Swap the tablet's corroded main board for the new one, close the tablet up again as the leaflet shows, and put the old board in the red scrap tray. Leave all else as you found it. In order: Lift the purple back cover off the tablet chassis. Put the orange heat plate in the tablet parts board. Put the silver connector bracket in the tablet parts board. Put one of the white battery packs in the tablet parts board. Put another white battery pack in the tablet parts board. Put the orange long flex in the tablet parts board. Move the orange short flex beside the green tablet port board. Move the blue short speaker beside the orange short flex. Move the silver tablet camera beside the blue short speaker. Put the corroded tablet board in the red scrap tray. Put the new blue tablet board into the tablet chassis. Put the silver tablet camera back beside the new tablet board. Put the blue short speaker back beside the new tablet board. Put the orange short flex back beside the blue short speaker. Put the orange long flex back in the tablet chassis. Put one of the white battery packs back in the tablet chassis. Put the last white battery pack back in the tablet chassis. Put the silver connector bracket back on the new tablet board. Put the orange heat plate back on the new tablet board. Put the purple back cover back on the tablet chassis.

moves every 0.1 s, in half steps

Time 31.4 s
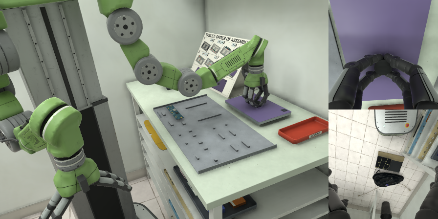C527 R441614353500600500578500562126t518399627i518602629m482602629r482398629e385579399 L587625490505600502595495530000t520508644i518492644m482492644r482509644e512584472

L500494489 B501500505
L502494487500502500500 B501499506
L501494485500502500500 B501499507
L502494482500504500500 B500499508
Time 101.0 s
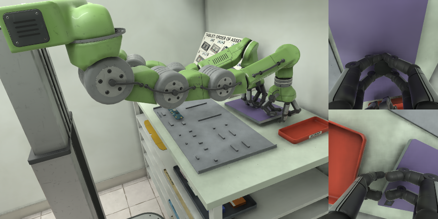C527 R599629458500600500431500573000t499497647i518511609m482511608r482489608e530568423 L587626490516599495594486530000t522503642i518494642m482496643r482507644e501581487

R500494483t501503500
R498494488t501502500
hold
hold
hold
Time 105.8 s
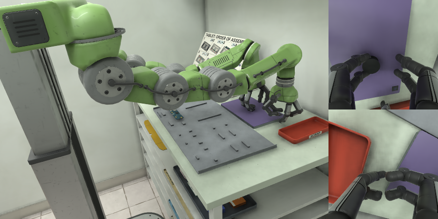C527 R600629456500600500431500573000t500500647i518511609m482511608r482489608e530569422 L588626490518598504594482529050t518532647i518466646m482465646r482532646e501581485

Lm500485502
L488514496i500484503m500487502
hold
L490512495i500485502m500489502
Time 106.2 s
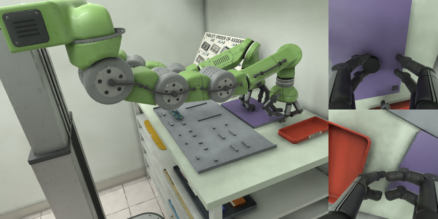C527 R600629456500600500431500573000t500500647i518511609m482511608r482489608e530569422 L588626490517598504594482529050t518532647i518466647m482464647r482532646e501581485

L490510495i500485502m500490502
L490508495i500486501m500491501
L488508496i500487501m500492501
L485508495i500489500m500494500
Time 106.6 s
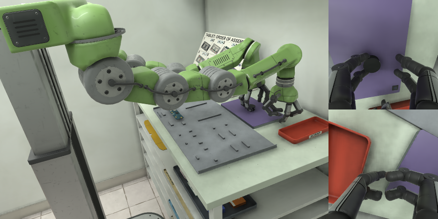C527 R600629456500600500431500573000t500500647i518511609m482511608r482489608e530569422 L587625490516599504594483529053t518532647i518463648m482461648r482532646e501581485

L486508497499498503500i500491500m500496500
L489508498499498504500i500493500m500499499
L489508498498498505500i500496500m500501499
L489506498498498505500i500497500m500502499
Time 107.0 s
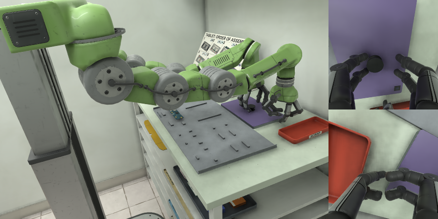C527 R600629456500600500431500573000t500500647i518511609m482511608r482489608e530569422 L586626490514599503594486530054t518532647i518462648m482460648r482532646e501581485

L489506498498498505500i500498500m500504499
L489504498498498505500i500498500m500506499
L489504498498498507500i500499500m500506499
L489504498i500499500
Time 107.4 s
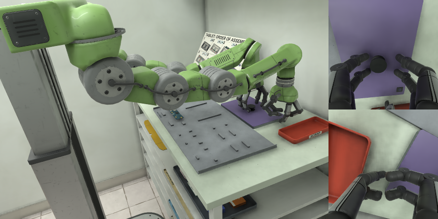C527 R600629456500600500431500573000t500500647i518511609m482511608r482489608e530569422 L584626489510600502595490531053t518532647i518464647m482466647r482532646e502579485

L491502499499498504500i500499500m500502500
L491502499499498504500i500500501
L491502499498498505500i500500501
L491502499498500505500i500501500
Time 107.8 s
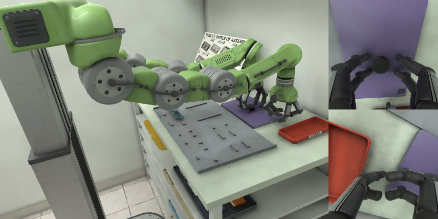C527 R600629456500600500431500573000t500500647i518511609m482511608r482489608e530569422 L583627489506600502594494532050t518532647i518466647m482468647r482532646e503578485

L493502498499500504500
L495502498499498504500
L495502498i500498500
hold
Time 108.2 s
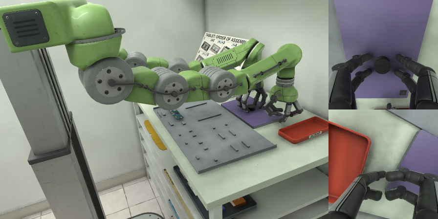C527 R600629456500600500431500573000t500500647i518511609m482511608r482489608e530569422 L582627489503600501594497533048t518532647i518468646m482468646r482532646e504576485

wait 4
Li500497501
hold
hold
Lt500495500i500504500m500504500r500495500
hold
L496502499t500495500i500505500m500505500r500495500
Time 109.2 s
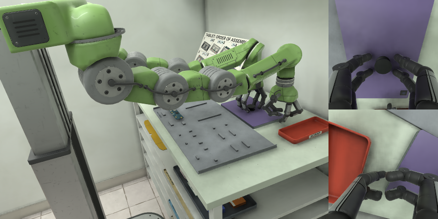C527 R600628456500600500431500573000t500500647i518511609m482511608r482489608e530569422 L582627489502600501594497533042t518528647i518470646m482471646r482528646e504576485

Lt500495500m500505500r500495500
Lt500495500i500505500m500505500r500495500
Lt500495500m500505500r500495500
Lt500495500m500505500r500495500
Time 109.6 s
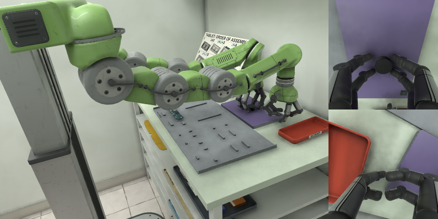C527 R600628456500600500431500573000t500500647i518511609m482511608r482489608e530569422 L582627489502600501594498533036t518522647i518471646m482476646r482523646e504576485

Lt500495500i500505500m500504500r500495500
Lt500495500m500504500r500495500
Lt500495500i500500501m500504500r500495500
Lt500495500i500499500m500504500r500495500
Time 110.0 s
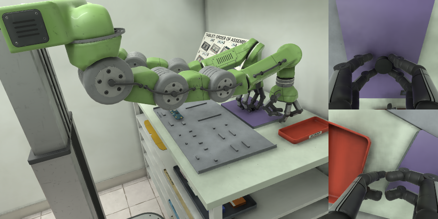C527 R600628456500600500431500573000t500500647i518511609m482511608r482489608e530569422 L582627489502600501594498533030t518516647i518471647m482481646r482517647e504576485

Lt500495500m500504500r500495500
Lt500501500m500504500r500495500
Lt500501500m500504500r500495500
Lm500504501r500494500
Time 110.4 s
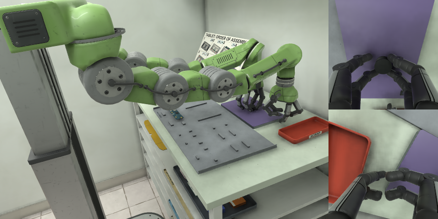C527 R600629456500600500431500573000t500500647i518511609m482511608r482489608e530569422 L582627489502600501594497533030t518516647i518470646m482485647r482514647e504576485

L496504499m500505500r500494499
Lm500505500r500493500
Lm500506499r500492499
Lm500506500
Lm500507499r500492498
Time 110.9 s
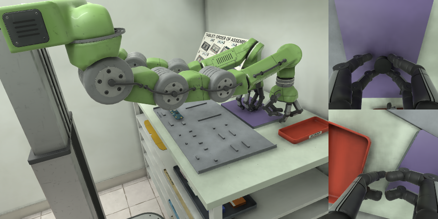C527 R600628456500600500431500573000t500500647i518511609m482511608r482489608e530569422 L582627489503600501594497533030t518516647i518470646m482487648r482511649e504576485

Lm500508499
Lm500508499
Lm500508499
Lt500495498i500506499m500509496r500489495
L496508501t500489496i500515497m500517492r500481491
Lt500483492i500523493m500525486r500473485
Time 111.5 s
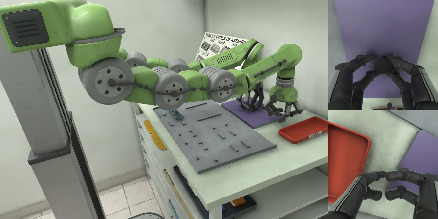C527 R600629456500600500431500573000t500500647i518511609m482511608r482489608e530569422 L582627488503600500594497533018t519513646i518479645m482490647r482508647e504576485

Lt500484493m500525487r500473486
Li500513496m500525488
Li500511496
Lt499487494
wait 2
L494500500
L494496502
L494494502
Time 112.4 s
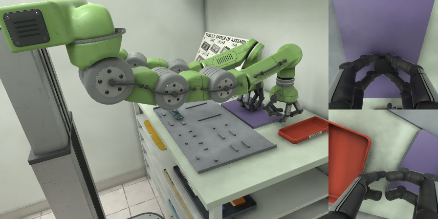C527 R600629456500600500431500573000t500500647i518511609m482511608r482489608e530569422 L582628488503600500594497533010t520511645i518484644m482492646r482506646e504576485

L494492502
L494490502
L496486501
L496486501
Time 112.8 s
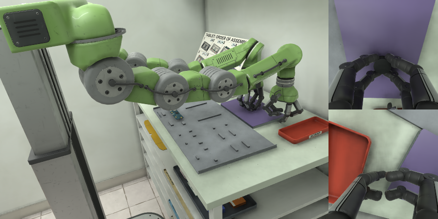C527 R600629456500600500431500573000t500500647i518511609m482511608r482489608e530569422 L582627489503600501594497533010t520510645i518484644m482491646r482506646e504576485

L496486501
L496488499
hold
hold
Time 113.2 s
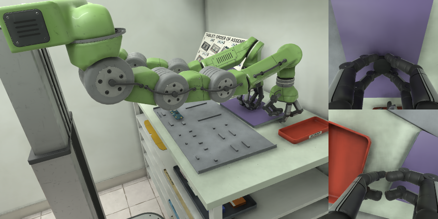C527 R600629456500600500431500573000t500500647i518511609m482511608r482489608e530569422 L582626489503600501594497533010t520509645i518484644m482492646r482505646e504576485

hold
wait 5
Lt499482490i500520490m500532481r500469480
Lt499480489i500522489m500534479r500467478
Lt498480489i500523488m500535478r500466477
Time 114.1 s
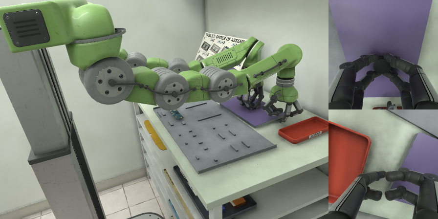C527 R600629456500600500431500573000t500500647i518511609m482511608r482489608e530569422 L582626489503600501594497533007t521508644i518485644m482492646r482504646e504576485

Lt498481490
hold
hold
R495496498
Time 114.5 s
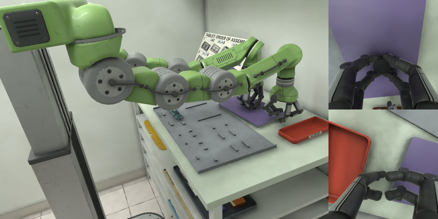C527 R600629456500600500431500573000t500500647i518511609m482511608r482489608e530569422 L582626489503600501594497533005t521506644i518485643m482493645r482503645e504576485

R495490498e503486501 L496486499e504486501
R495478498e503474501 L496476499e504474501
R496464499e503462501 L498462501e504460501
R493454498e503456501 L496450499e504454501
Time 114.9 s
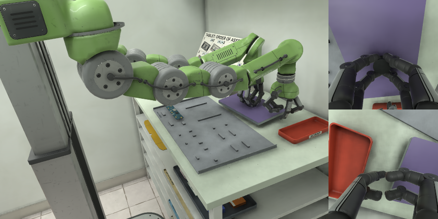C527 R600624456500600500431500573000t500500647i518511609m482511608r482489608e530565422 L582621489503600501594497533005t521506644i518485643m482493645r482503645e504572485

R493446498e503450501 L496438499e504446501
R493444498e503446501 L496436499e504442501
R495446498e504446501 L494444500e504444501
R495452498e504448501 L496448499e504448501
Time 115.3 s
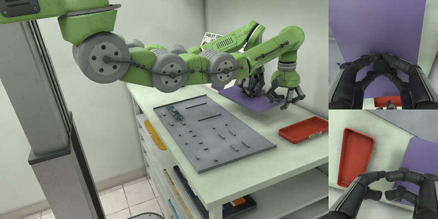C527 R600613456500600500431500573000t500500647i518511609m482511608r482489608e530556422 L582610489503600501594497533005t521506644i518485643m482493645r482503645e504562485

R495452498e503450501 L496450501e504450501
R493454498e503450501 L496452499e504450501
R496452499e503448501 L496450499e504448501
R496456499e503450501 L496452499e504450501
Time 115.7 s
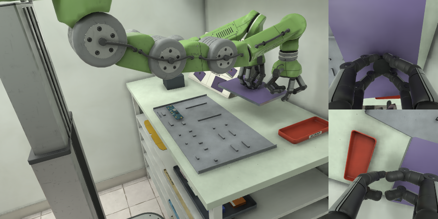C527 R600604456500600500431500573000t500500647i518511609m482511608r482489608e530546422 L582600489503600501594497533005t521506644i518485643m482493645r482503645e504553485

R495456498e503454501 L496454499e504452501
R493456498e503454501 L496454499e504452501
R495454498e503452501 L496452499e504452501
R493458498e503454501 L494454500e503454501
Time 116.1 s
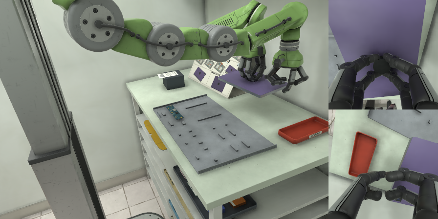C527 R600595456500600500431500573000t500500647i518511609m482511608r482489608e530538422 L582592489503600501594497533005t521506644i518485643m482493645r482503645e504544485

R495456498e503452501 L494454500e503452501
R493454498e503450501 L496452501e504450501
R493452498e503450501 L496452501e504450501
R493460498e503452501 L496456499e503452501
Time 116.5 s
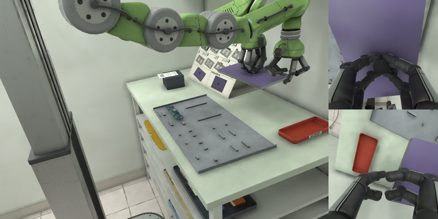C527 R600586456500600500431500573000t500500647i518511609m482511608r482489608e530529422 L582583489503600501594497533005t521506644i518485643m482493645r482503645e504536485

R495470498e504456501 L494466500e503458501
R495484498 L496478499
hold
L496496499t497482490i500523489m500535479
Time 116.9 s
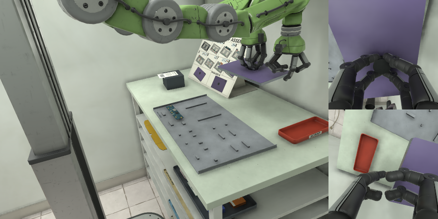C527 R600584456500600500431500573000t500500647i518511609m482511608r482489608e530524422 L582581489503600501594497533005t521506644i518485643m482493645r482503645e504531485

R496494499
hold
L494492500m500535478r500467478
R494498494497498499500
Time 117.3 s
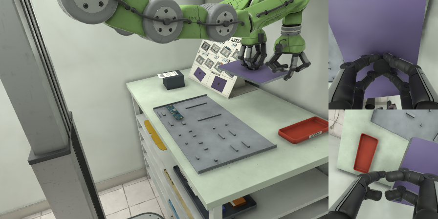C527 R600584456500600500431500573000t500500647i518511609m482511608r482489608e530524422 L582581489503600501594497533005t521506644i518486644m482493646r482503646e504531485

R495500485495498498500
R496504476492496496500 L494492500
R495506470490494497500 L491490499
R495508462486490497500 L490488497500502500500
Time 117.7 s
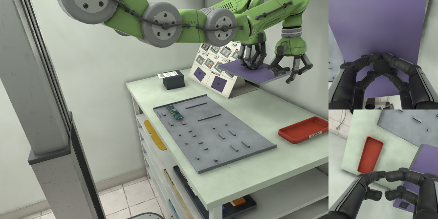C527 R600585451502600494429506570000t500500647i518511609m482511608r482489608e529527421 L582580489503600501594497533005t521506644i518486644m482493646r482503646e503532485

R494508453482488496500 L490486497
R493510441476486494500 L488484496497502499500
R496510431472484493500 L486484497497502499500
R496510425468482494500 L484484497497502499500
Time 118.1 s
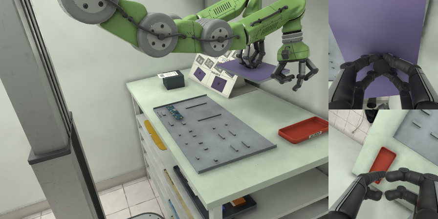C527 R601588438508597478422520560000t500500647i518511609m482511608r482489608e526533419 L580578488503600500595497531005t521506644i518486644m482493646r482503646e502533485

R494508425466480495500 L483480495499502498500
R494504424464480496500 L482482496497504499500
R494500424464482496500 L482480496
R496496423463482498500 L482480498497502499500
